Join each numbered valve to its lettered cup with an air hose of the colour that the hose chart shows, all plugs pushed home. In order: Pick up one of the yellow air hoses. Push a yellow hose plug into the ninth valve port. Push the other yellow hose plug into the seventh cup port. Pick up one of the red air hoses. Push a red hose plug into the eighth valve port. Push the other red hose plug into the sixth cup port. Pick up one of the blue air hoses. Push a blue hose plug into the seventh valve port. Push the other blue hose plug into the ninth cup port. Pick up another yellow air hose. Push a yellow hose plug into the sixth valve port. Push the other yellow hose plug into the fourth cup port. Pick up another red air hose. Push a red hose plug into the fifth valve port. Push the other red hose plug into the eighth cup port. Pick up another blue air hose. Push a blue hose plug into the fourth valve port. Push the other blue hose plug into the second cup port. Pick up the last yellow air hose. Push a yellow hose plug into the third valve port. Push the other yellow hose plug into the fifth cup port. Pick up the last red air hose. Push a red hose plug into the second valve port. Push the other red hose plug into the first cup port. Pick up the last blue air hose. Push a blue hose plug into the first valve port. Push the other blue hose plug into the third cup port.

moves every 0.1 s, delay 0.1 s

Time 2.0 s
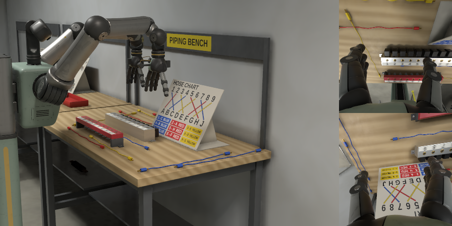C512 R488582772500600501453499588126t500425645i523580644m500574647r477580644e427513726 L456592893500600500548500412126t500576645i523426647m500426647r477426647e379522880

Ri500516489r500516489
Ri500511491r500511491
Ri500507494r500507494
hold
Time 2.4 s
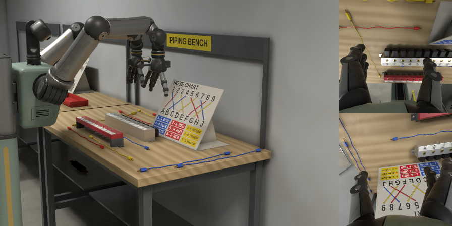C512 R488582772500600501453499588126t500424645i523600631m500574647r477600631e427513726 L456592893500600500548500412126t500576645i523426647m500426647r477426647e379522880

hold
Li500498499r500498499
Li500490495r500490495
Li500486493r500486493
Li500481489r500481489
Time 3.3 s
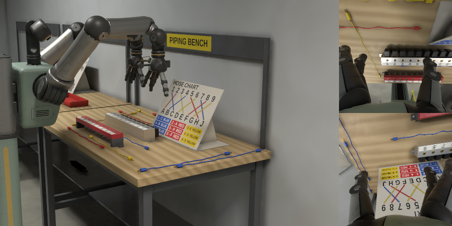C512 R488582772500600501453499588126t500424645i523602629m500574647r477602629e427513726 L456592893500600500548500412126t500576645i523402633m500426647r477402633e379522880

hold
R499498501 L498499500
R499494501e502496503 L498495500e502497500
R498489500e502490502 L498490501e502492500
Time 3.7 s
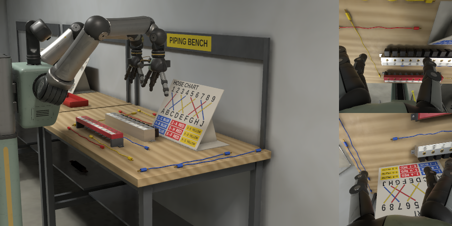C512 R488582772500600501453499588126t500424645i523602629m500574647r477602629e427513726 L456591893500600500548500412126t500576645i523398629m500426647r477398629e379522880

R497485500e502486502 L498485501e502488500
R498481500e502483503 L497482500e503485499
R499477501e501480504 L498478500e503482497
R498473501e500477506 L498474500e503480494
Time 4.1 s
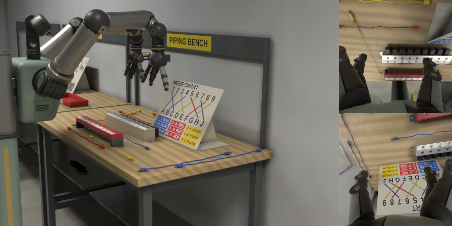C512 R488575772500600501453499588126t500424645i523602629m500574647r477602629e427507726 L456584893500600500548500412126t500576645i523398629m500426647r477398629e379516880

R498475500e500478505 L498475500e503480495
R498477500e501479504 L498477500e503481497
R499478501e502480504 L498478501e503482498
R499477501e502480504 L498478501e503482498
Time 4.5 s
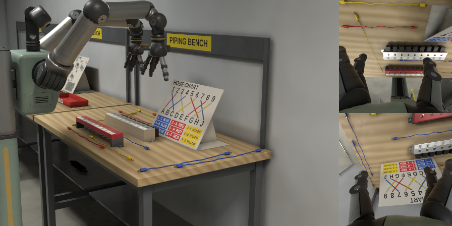C512 R487564772500600501453499588126t500424645i523602629m500574647r477602629e427497727 L456574893500600500548500412126t500576645i523398629m500426647r477398629e379507879

R498479501e502480502 L498480501e503482499
R498479500e502480502 L498480500e503482500
R498478500e502480503 L498479500e503481499
R498477500e502479504 L498478500e503481498
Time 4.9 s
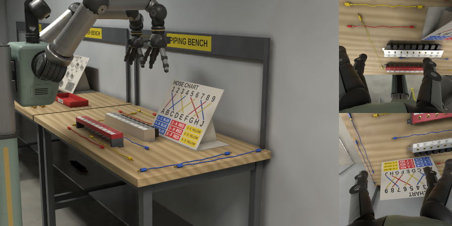C512 R488555772500600501453499588126t500424645i523602629m500574647r477602629e427488727 L456564893500600500548500412126t500576645i523398629m500426647r477398629e379497879

R498477501e502479504 L497477500e503481498
R498478501e502479503 L498479501e502481499
R498479500e502480503 L498479501e502481499
R498478500e502480503 L497478500e503482498
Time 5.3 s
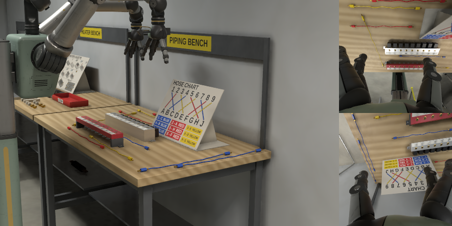C512 R488546772500600501453499588126t500424645i523602629m500574647r477602629e427478727 L456555893500600500548500412126t500576645i523398629m500426647r477398629e379488879

R498479500e502480503 L498479500e503482499
R498478501e502479504 L498479500e503482498
R498478501e502480504 L498479501e503481499
R498478501e502480504 L498479501e503481499
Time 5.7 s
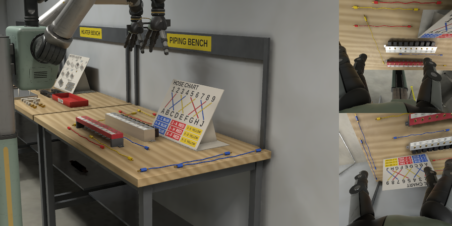C512 R488535772500600501453499588126t500424645i523602629m500574647r477602629e427467727 L456545893500600500548500412126t500576645i523398629m500426647r477398629e379476879

R498478500e502480503 L497479501e503482499
R498478500e502480503 L497479500e503482498
R498478500e502480503 L498479500e503482498
R498479500e502480503 L498479500e503482499
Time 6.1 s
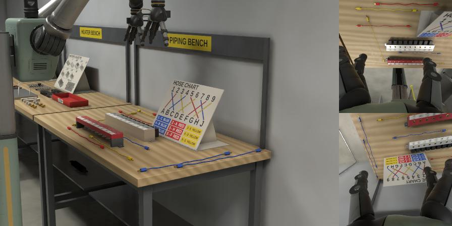C512 R488527772500600501453499588126t500424645i523602629m500574647r477602629e427460727 L456537893500600500548500412126t500576645i523398629m500426647r477398629e379470879

R498481501e503481502 L497482500e503482501
R498485501e504483501 L497486500e502484504
R498489501e504488501 L498490500e503490502
L498494501
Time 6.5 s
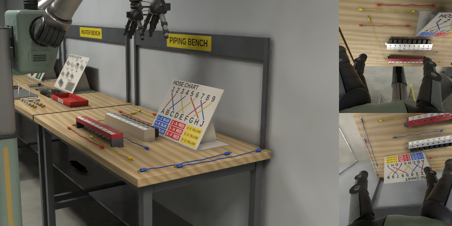C512 R488520772500600501453499588126t500424645i523602629m500574647r477602629e427451726 L456529893500600500548500412126t500576645i523398629m500426647r477398629e379461880

R498498500
hold
hold
L497499500
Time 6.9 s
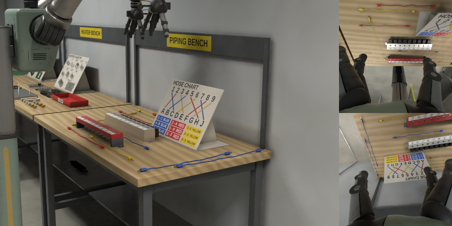C512 R488519772500600501453499588126t500424645i523602629m500574647r477602629e427450726 L456529893500600500548500412126t500576645i523398629m500426647r477398629e379460880

hold
R498498500
R498498499
R499497496501502499500
R499496492502503499500
